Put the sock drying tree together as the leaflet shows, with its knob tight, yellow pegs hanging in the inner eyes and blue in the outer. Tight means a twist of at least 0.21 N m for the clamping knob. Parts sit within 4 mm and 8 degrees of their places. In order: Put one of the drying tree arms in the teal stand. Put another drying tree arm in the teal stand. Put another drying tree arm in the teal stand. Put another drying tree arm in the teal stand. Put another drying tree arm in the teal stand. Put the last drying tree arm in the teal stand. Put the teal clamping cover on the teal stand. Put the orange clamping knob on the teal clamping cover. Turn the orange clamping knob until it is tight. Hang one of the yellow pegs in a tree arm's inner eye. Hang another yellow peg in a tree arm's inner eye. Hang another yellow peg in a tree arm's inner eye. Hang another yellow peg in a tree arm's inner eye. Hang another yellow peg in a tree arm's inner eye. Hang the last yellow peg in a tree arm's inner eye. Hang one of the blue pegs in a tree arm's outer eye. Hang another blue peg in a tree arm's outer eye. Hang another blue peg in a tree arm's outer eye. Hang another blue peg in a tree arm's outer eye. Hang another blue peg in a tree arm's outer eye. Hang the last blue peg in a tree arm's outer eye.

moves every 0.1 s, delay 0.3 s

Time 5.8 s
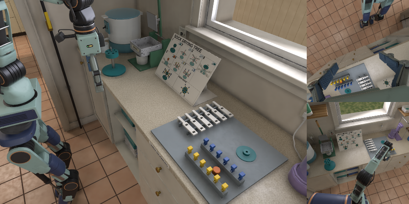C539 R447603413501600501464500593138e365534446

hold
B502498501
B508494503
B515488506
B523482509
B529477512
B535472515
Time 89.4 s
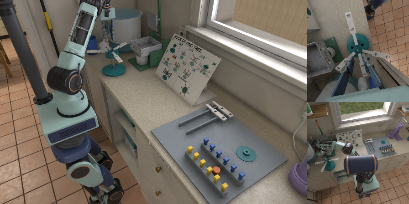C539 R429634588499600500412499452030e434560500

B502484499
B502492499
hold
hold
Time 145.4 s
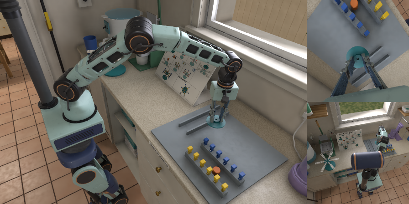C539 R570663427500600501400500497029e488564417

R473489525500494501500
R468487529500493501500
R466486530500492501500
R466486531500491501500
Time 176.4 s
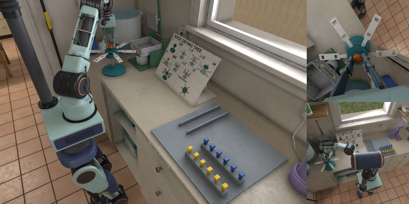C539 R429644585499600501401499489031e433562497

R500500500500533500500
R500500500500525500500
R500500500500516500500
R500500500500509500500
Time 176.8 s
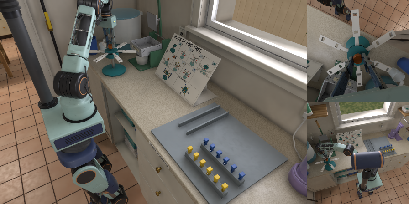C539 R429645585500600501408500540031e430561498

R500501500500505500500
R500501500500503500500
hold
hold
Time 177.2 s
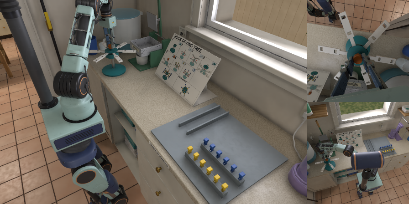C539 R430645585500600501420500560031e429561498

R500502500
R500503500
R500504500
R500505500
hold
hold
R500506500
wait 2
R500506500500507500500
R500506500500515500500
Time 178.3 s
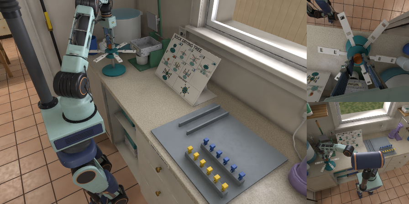C539 R430645585500600501421500561031e428561498

R500506500500522500500
R500506500500529500500
R500506500500532500500
R500506500500531500500
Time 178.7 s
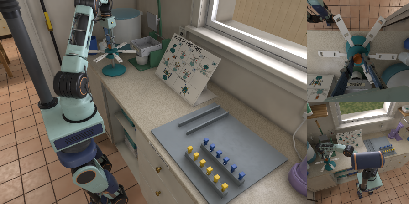C539 R430645585501600501431500572031e428561498

R500506501500532500500
R500506501500531500500
R500506501500523500500
R500506501500515500500
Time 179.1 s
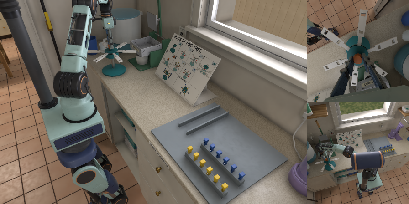C539 R430645584501600501471500596031e425561498

R500506501500509500500
R500506501500506500500
hold
R500506501500501500500
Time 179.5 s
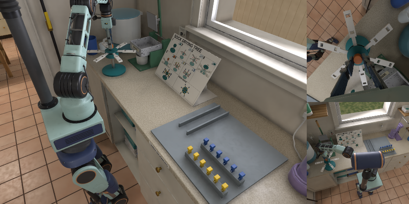C539 R430645584501600500501500600031e423561498

hold
hold
R500506501500508500500
R500506501500517500500
R500506501500526500500
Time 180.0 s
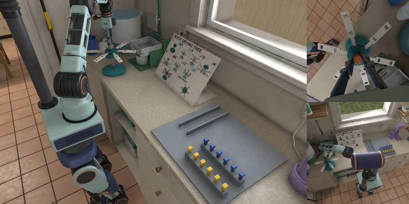C539 R430645584501600500505500600031e423561498

R500506501500533500500
R500506501500536500500
R500506501500537500500
R500506501500537500500
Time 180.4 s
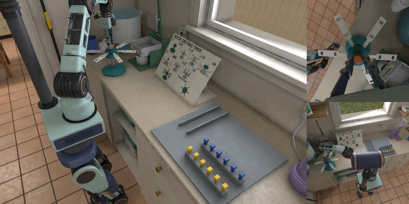C539 R430645584501600500528500596031e422561498

R500506501500537500500
R500505501500537500500
R500505501500535499500
R500505501500528499500
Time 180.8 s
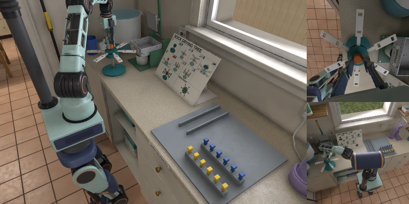C539 R429645584501600500574500567031e419561499

R500505501500518500500
R500505501500510500500
R500506501500506499500
R500506501500504500500
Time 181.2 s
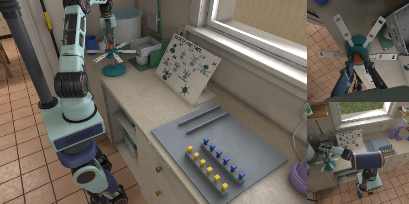C539 R429645584501600499597500524031e416561499

hold
hold
R500504501
R500502501
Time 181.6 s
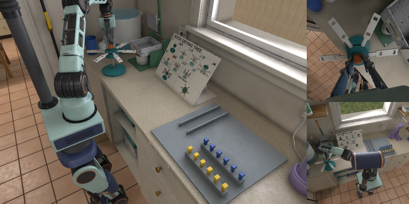C539 R429645584501600499599500513031e416561499

hold
R500501501
hold
hold
R500501501500500500515
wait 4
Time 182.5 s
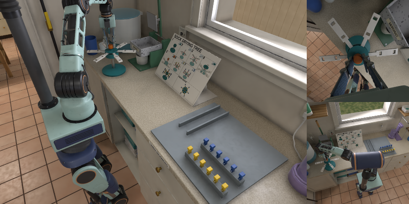C539 R429645584501600499599500513032e415561499

hold
R500500500500495500500
R500500500500485500500
R501500500500472500500
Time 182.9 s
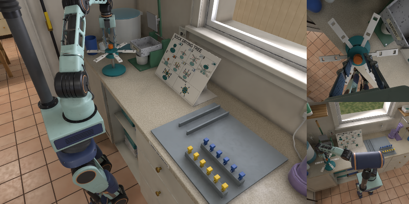C539 R429645584501600499599500513046e415561499

R501500500500460500500
R500500500500454500500
R500500500500452500500
R500500500500451500500
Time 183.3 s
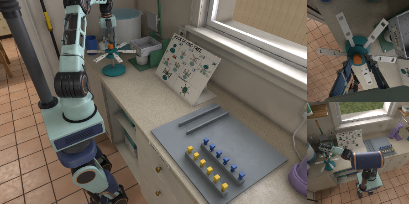C539 R429645584501600499590500543046e417561499

R500500500500452500500
R499500500500451500500
R500500500500451500500
R500501500500451500500
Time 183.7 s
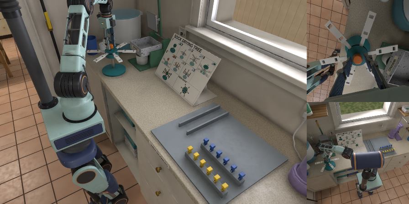C539 R430645584501600500538499592046e421561498

R500501500499451500500
R500500500499452500500
R500500500500451500500
R501500500500452500500
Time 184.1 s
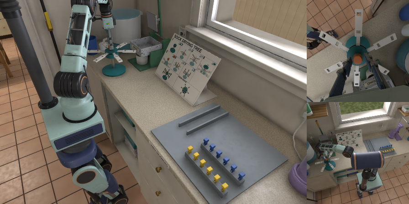C539 R430645584501600501465499594046e424560498

R500500500500451500500
R500500500499451500500
R500500500499451500500
R499500500500452501500e513504500
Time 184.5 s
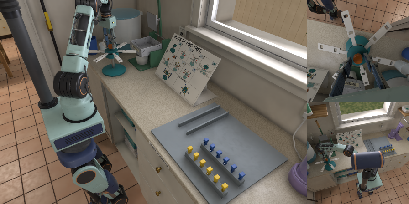C539 R430645585501600501411500546046e428561498

R500500500500451501500
R501500500500451500500
R500500500500451500500
R499500500500450500500
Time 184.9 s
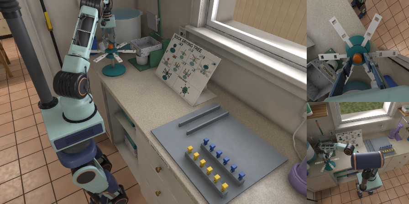C539 R429645585499600501404500474046e433562498

R500500500500450500500
R500501500500451500500
R500501500500451500500
R500500500500452500500
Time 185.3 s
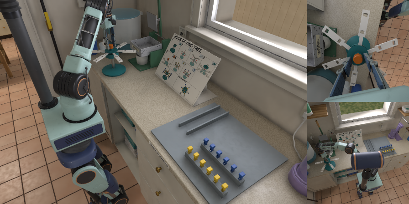C539 R429645585499600500448500415046e437564498

R500500500500452500500
R500500500500452500500
R500500500500452500500
R500500500500451500500
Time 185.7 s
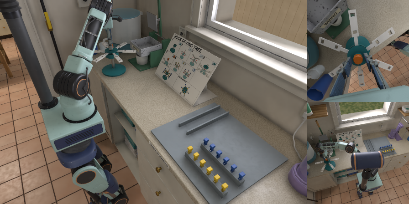C539 R429645584499600500520500402046e441565498

R500500500500451500500
R500500500500459500500
R500500500500471500500
R500500500500483500500
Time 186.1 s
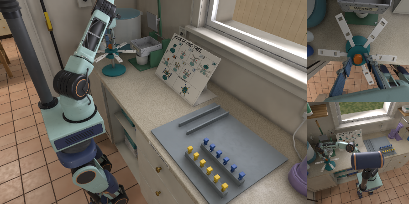C539 R429645584500600499581500441046e444568498

R500500500500490500500
R500500500500494500500
R500500500500497500500
hold
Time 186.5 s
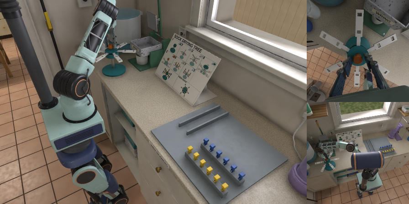C539 R429645584500600499597499477046e446569498

hold
R500500500500500500483
hold
hold
hold
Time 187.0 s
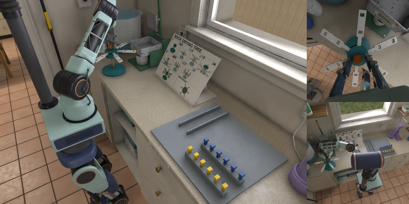C539 R429645584500600499598499481046e447569498

hold
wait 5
R500501500500509500500
R500501500500520500500
R500501500500531500500e498498500
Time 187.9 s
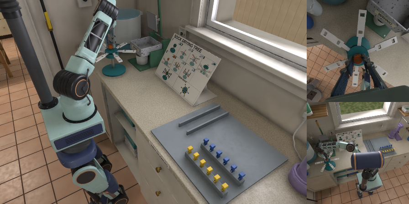C539 R429645584500600499598499481031e447569498

R500501500500539500500
R500502500500543500500
R500502500500542500500
R500502500500532500500
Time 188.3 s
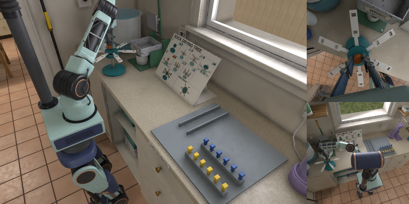C539 R429645584500600499589499455031e446569498

R500502500500522500500
R500502500500512500500
R500502500500507500500
hold
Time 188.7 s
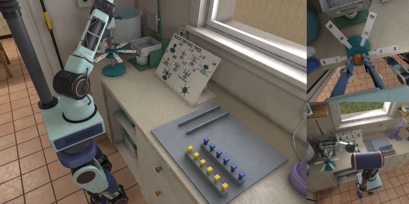C539 R429645584499600499549500413031e443567498

hold
R500502500500509500500
R500502500500519500500
R500502500499530500500
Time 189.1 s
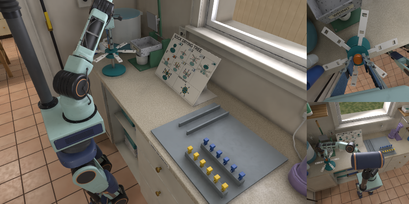C539 R429645584499600500537500407031e443566498

R500502500499539500500
R500502500500543499500
R500502500500541499500
R500502501500533500500
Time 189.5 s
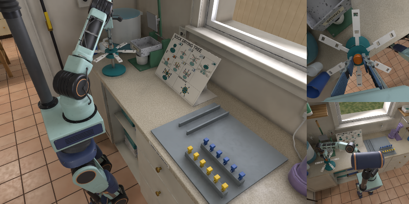C539 R429645584499600499511500401031e441565498

R500502501500522500500
R500502501500512500500
R500502501500506500500
hold
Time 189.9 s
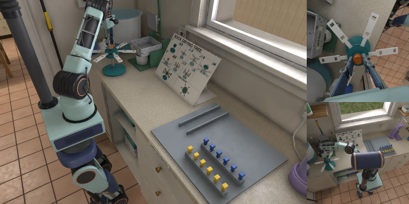C539 R429645584499600500454499411031e438564498

hold
R500502501500509500500
R500502501500519500500
R500502501500530500500
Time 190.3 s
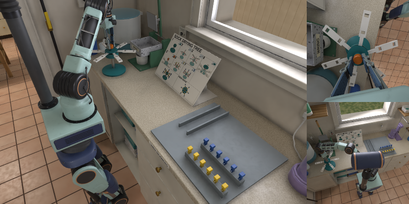C539 R429645584499600500442499418031e437564498

R500502500500539500500
R500502501500542500500
R500502501500541500500
R500502501500532499500
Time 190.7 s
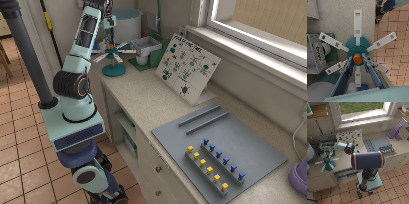C539 R429645585499600500422499437031e436563498

R500502501500522499500
R500502501500513500500
R500501501500506500500
R500501501500502500500
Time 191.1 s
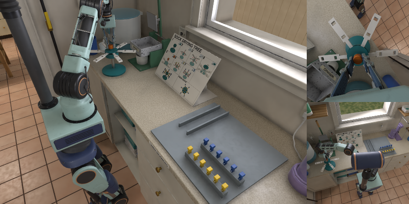C539 R429645585500600500400500490031e432562498

hold
hold
R500502501500509500500
R500502501500520500500
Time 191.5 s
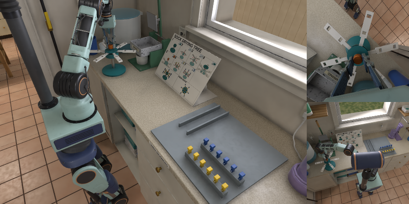C539 R429645585500600500400500503031e431562498

R500502501500531500500
R500502501500540500500
R500502501500543499500
R501502501500542499500
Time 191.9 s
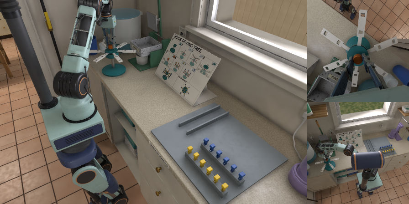C539 R429645584500600500403500524031e431562498

R501502501501533500500
R501502500501522500500
R500502501500513500500
R501502501500507500500
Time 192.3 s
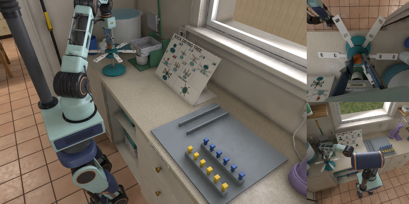C539 R429645584501600500434500575031e427561498

R501502501500503500500
hold
hold
R501502500500509500500
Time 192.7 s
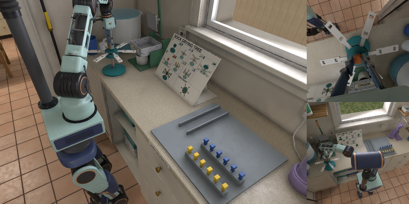C539 R429645584500600501448499585031e426561498

R501502501500520500500
R501502501500531500500
R501502501500540499500
R500502500500544499500e495500500
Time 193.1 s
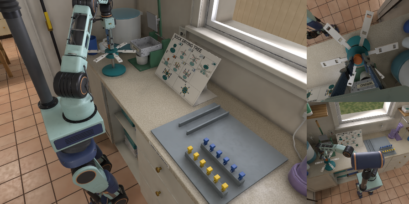C539 R430645584500600501453500588031e426561498

R500502500500542500500e496500500
R501501500500533500500
R501501500500522500500
R501501500500513500500
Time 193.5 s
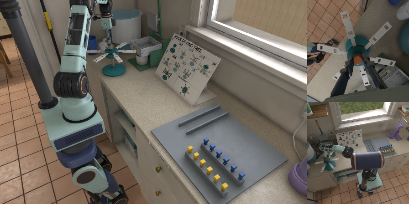C539 R429645584501600500513500599031e423561498

R500501500500507500500
hold
hold
R500501500500509499500
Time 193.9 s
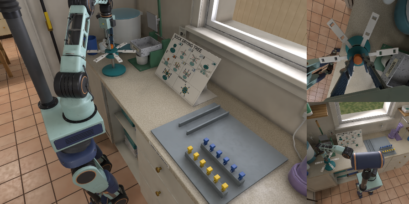C539 R429645584501600500542500591031e422561498

R500501500500520499500
R501501500500531500500
R500501500500539500500
R500501500500543500500
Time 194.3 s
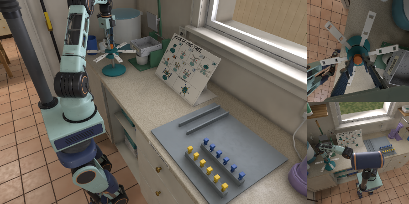C539 R429645584501600500548499588031e421561498

R500501500500542500500
R500501500500532500500
R500501500500521500500
R500501500500513500500
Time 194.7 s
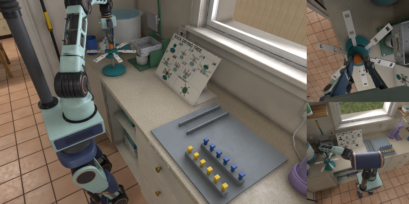C539 R429645584501600499591500542031e418561499

R500501500500507500500
hold
hold
R500501500500500500515
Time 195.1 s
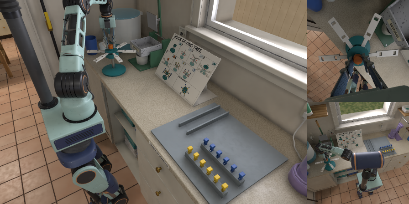C539 R429645584500600499599500513031e416561499

hold
hold
hold
R500500500500498500500
